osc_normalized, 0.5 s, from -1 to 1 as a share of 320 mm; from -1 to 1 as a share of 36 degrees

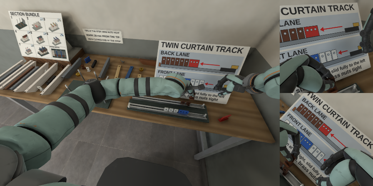R 483 -250 173, 3 16 -99, 100 7 4, 16, tips 12 25 104, 18 54 105, 4 54 105. L 496 -162 115, -4 -63 -77, -100 -2 7, 0, tips 12 -34 104, 18 -46 105, 4 -46 105. Base. Head 12 46. Camera 125 14 545, 60 14 -78, 20 -98 -2

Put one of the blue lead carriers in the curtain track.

[0.117, 0.020, 0.072, -0.009, -0.011, 0.000, 0.62, 0.000, 0.000, 0.000, 0.000, 0.000, 0.000, 0.000, 0.000, 0.000, 0.005, -0.092, -0.052, 0.064, -0.094, 0.075, 1.00, 0.000, 0.000, 0.000, 0.000, 0.000, 0.000, 0.000, 0.000, 0.000, 0.000, 0.000, 0.000, 0.000, 0.000]
